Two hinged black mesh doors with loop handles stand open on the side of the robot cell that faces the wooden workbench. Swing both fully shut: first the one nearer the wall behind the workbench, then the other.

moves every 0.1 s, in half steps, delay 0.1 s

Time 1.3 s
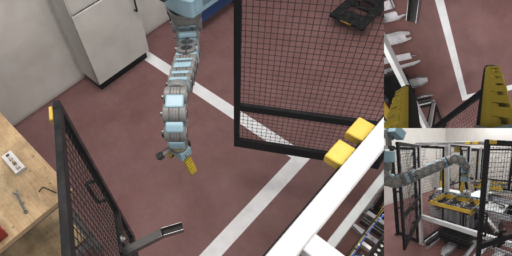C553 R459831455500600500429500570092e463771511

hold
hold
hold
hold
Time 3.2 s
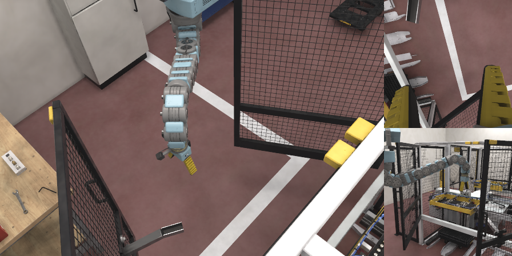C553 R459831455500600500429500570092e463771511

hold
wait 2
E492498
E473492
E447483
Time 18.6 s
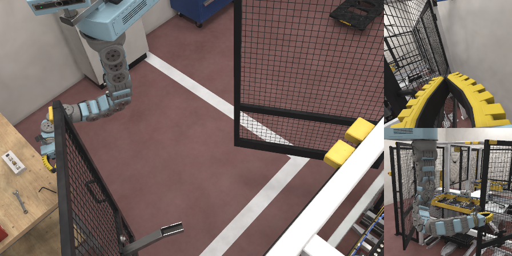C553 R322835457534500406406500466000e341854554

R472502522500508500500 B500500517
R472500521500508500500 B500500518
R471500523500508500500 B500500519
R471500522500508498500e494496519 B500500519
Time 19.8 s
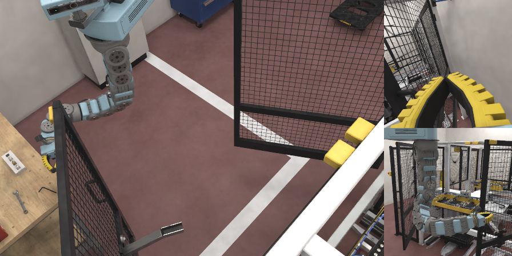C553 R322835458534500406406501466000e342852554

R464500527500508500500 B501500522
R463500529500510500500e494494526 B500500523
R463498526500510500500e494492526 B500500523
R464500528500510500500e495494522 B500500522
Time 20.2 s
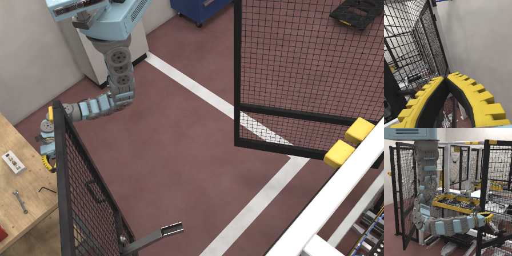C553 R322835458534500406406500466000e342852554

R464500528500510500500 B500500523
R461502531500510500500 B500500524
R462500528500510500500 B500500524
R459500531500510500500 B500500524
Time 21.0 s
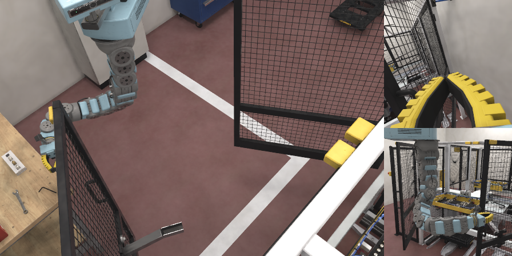C553 R321835458533500406406500467000e343850554

R461500532500510500500 B500500525
R463500531500510500500 B500500525
R461500531500510500500e493492527 B500500525
R461500531500510500500 B500500525
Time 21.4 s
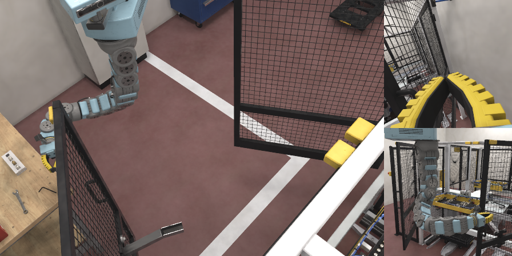C553 R321835458533500406406500467000e343849554

R459500531500510500500 B500500525
R461500530498510499500 B500500525
R460500530500512500500 B500500525
R460500532500512500500 B500500525
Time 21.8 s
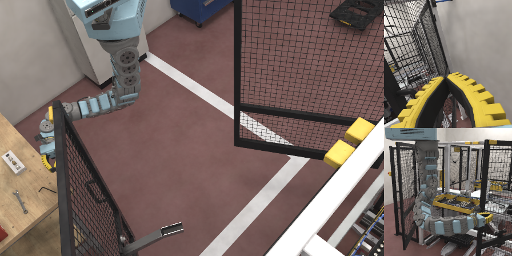C553 R321835458533499406406500467000e343848554

R459500531500510500500 B500500525
R460500531500510500500 B500500525
R460500531500510500500 B500500525
R459500533500510500500 B500500525
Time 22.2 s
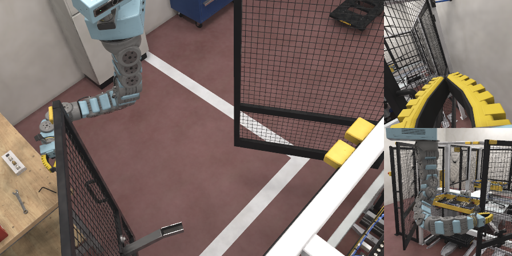C553 R321835458533499406406500467000e344847554

R460498530500510500500 B500500525
R461500531500510500500 B500500525
R462500529500510500500 B500500525
R461500531500512500500 B500500525
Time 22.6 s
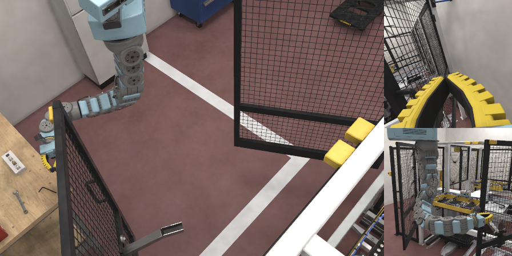C553 R321835459533499406406500467000e344847554

R460500530500512500500e496490527 B500500525
R461502531500510500500 B500500525
R462500529500510500500 B500500524
R463500530500510500500 B500500524
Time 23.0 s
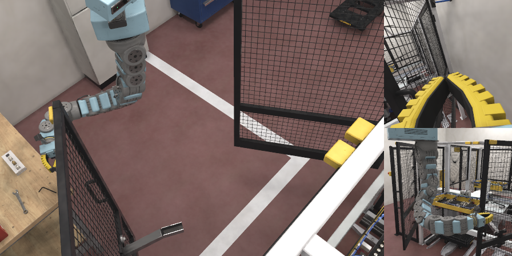C553 R321835458533499406406500467000e344845554

R463500531500510500500 B500500524
R463500530500510500500 B500500524
R464502528500510500500 B500500523
R463500528500510500500 B500500523
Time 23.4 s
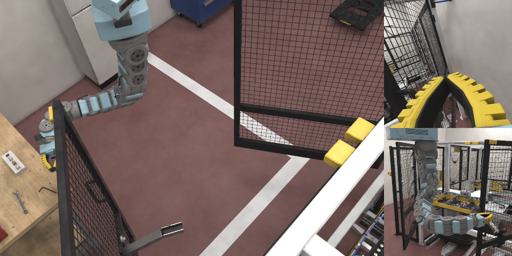C553 R321835459533499406406500467000e345844554

R464500529500510500500 B500500523
R463500528500510500500 B500500523
R464500529502510499500 B500500523
R465498528500510500500 B500500522
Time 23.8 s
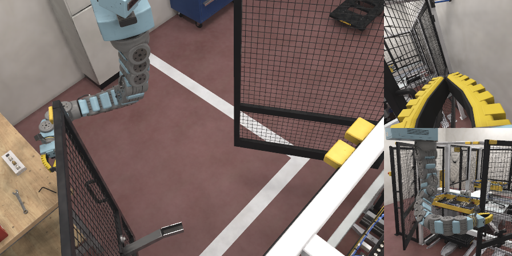C553 R321835459532499405405500467000e345844554

R464500527500508500500 B500500522
R466500526500508500500 B500500522
R465498525500510500500 B500500521
R466500526500510500500 B500500520
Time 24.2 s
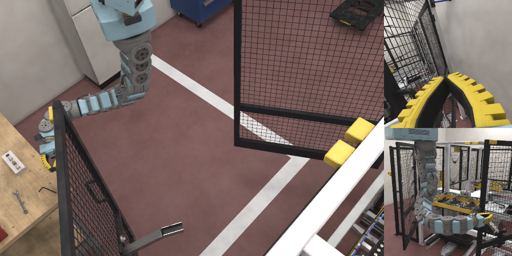C553 R320835459533499405405500467000e345843553

R467500525500508500500 B500500521
R469498524500508500500 B500500521
R469498525500508500500 B500500520
R469500526500508500500 B500500519
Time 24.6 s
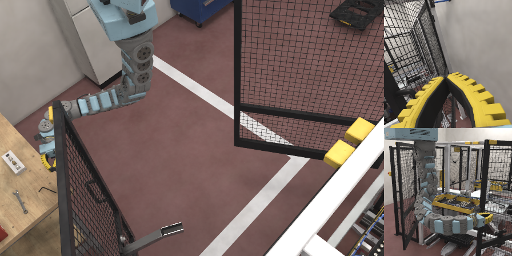C553 R320835459532499405405500468000e346842553

R470502523500508500500 B500500518
R472502522500508500500e496488520 B500500518
R471500522500508500500e496488520 B500500518
R471500521500508500500 B500500518
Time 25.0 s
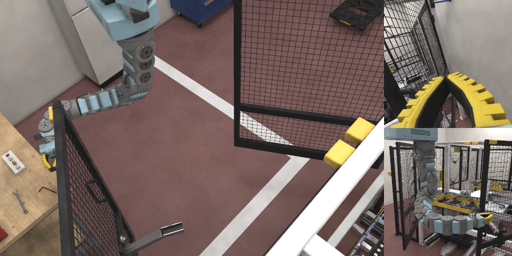C553 R320835459532499405405500468000e346840553

R473500521500508500500 B500500518
R475500522500508500500 B500500517
R475500521500506500500 B500500516
R474500519500506500500 B500500515
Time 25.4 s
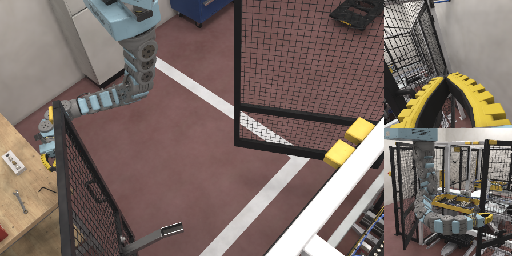C553 R320835459532499405405500468000e346840553

R476500518500506500500 B500500515
R480502519500506500500 B500500515
R479500519500506500500 B500500514
R477500517500506500500 B500500514
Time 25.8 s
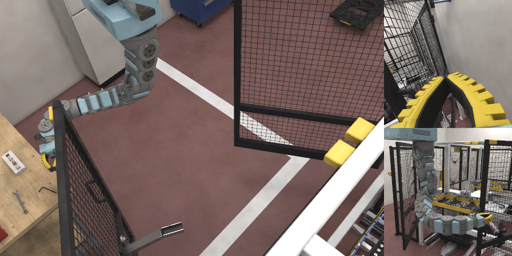C553 R320835459532499405405500468000e346839553

R479500516500506500500 B500500513
R480500516500506500500 B500500512
R480500515 B500500512
R482500513500504500500 B500500512
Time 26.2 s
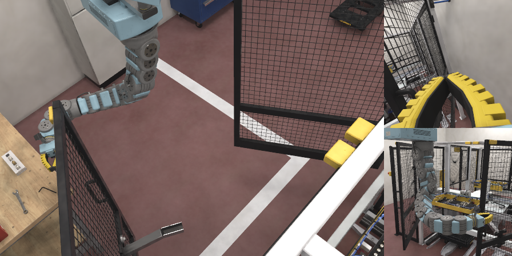C553 R320835459532499405405500468000e347839553

R484500513500506500500 B500500511
R484500514 B500500510
R483500512500504500500 B500500509
R485500510500504500500 B500500509
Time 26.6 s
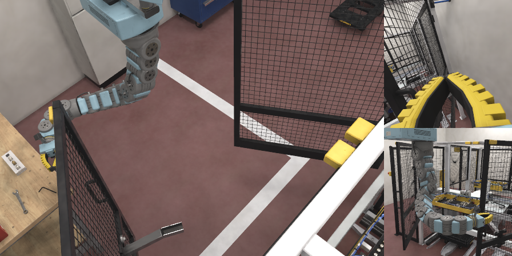C553 R320835459532499405405500468000e347838553

R489500509500504500500 B500500509
R489498509 B500500508
R489500509500502500500 B500500507
R489500507500502500500 B500500506
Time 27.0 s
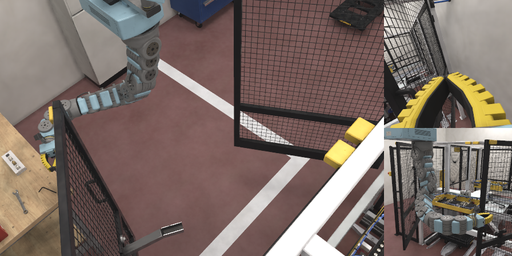C553 R320835459532499405405500468000e347838552

R491500507500502500500 B500500506
R493498507500502500500 B500500506
R494498504500502500500 B500500505
R494500504500502500500 B500500504
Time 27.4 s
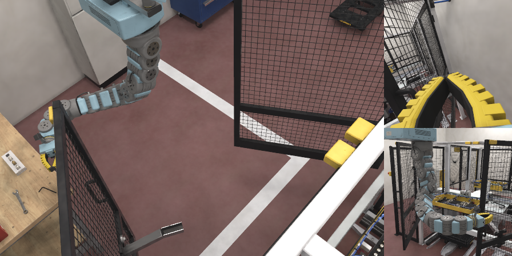C553 R320835459532499405405500468000e347837552

R494500504500502500500 B500500503
R496500504 B500500503
R496500502
B500500502
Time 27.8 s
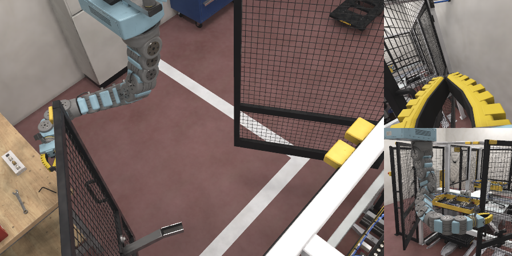C553 R320835459532499405405501468000e347837552

R498498500
hold
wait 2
E497501
E482506
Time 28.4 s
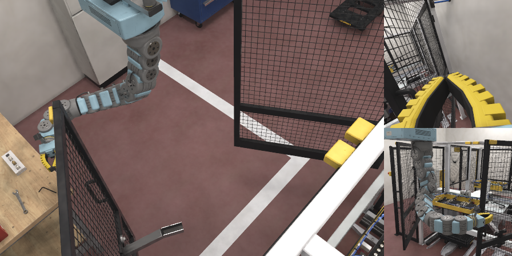C553 R320835459532499405405500468000e347837552

E455516
E423528
E392539
E369547
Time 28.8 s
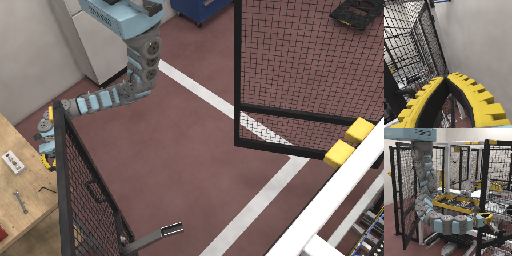C553 R320835459532499405405500468000e347837552

E355552
E352554
E360551
E379544
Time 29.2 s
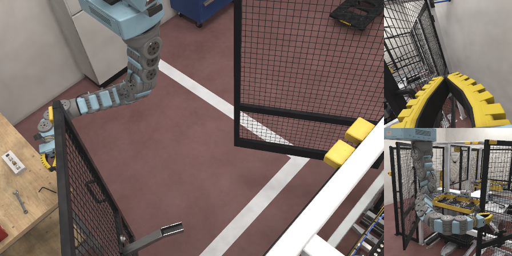C553 R320835459532499405405500468000e347837552

E407533
E442520
hold
hold
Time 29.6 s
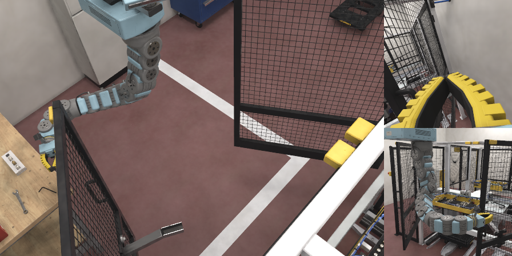C553 R320835459532499405405500468000e347837552

hold
hold
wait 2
R505500497500498500500
R513502491500496500500
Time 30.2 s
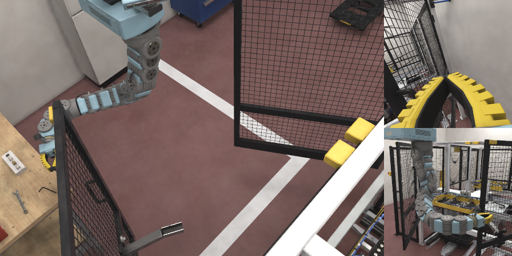C553 R320835459532499405405500468000e347837552

R523502481500492500500
R534502474500486500500
R546502467500482500500
R555500465500480500500
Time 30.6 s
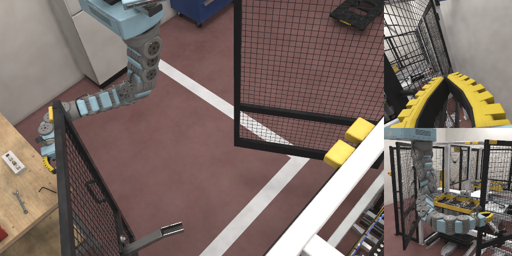C553 R325835455539499408408501461000e347838548

R559500466502478501500
R560500468501478502500
R563500471499478502500
R564502475500478500500
